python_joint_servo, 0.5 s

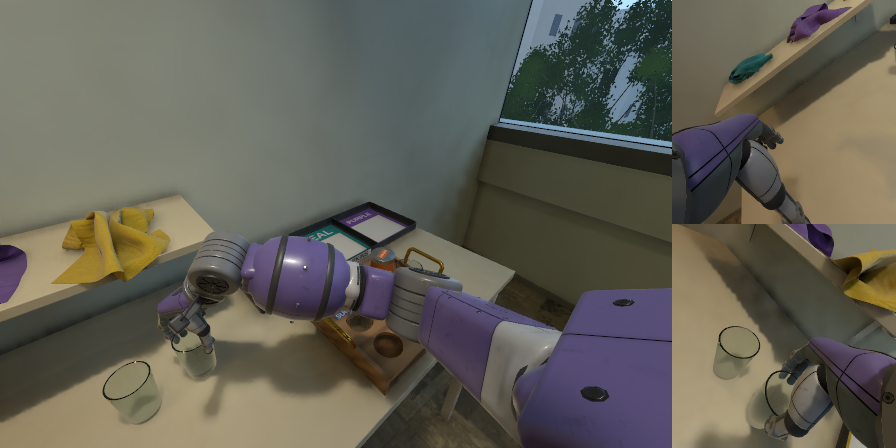R joints 80 34 -54 98 45 -71 25, 583 -85 890, 0 0 -100, 90 44 0, 55, tips 15 11 124, 24 81 125, 6 81 125, -10 41 57. L joints 15 55 46 120 67 -94 3, 384 455 1003, 0 0 -100, -100 1 0, 96, tips 15 12 123, 21 -106 124, 4 -106 125, -13 -107 122. Torso joints 415. Base. Head -41 29. Camera 160 -60 1321, 65 -58 -49, -66 -75 0
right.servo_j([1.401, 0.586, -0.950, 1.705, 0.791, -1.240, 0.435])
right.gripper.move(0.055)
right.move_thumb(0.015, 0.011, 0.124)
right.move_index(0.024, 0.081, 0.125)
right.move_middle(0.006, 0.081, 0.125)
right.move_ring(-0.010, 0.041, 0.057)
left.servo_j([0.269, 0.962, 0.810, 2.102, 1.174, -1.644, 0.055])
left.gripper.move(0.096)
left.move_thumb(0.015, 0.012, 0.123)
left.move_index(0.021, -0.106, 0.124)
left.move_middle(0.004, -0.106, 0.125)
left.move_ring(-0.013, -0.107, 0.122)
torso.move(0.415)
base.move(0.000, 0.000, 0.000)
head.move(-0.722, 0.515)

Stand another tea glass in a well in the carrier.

right.servo_j([1.415, 0.812, -0.839, 1.973, 1.015, -1.335, 0.381])
right.gripper.move(0.040)
right.move_thumb(0.014, 0.023, 0.123)
right.move_index(0.023, 0.076, 0.125)
right.move_middle(0.006, 0.074, 0.124)
right.move_ring(-0.010, 0.043, 0.056)
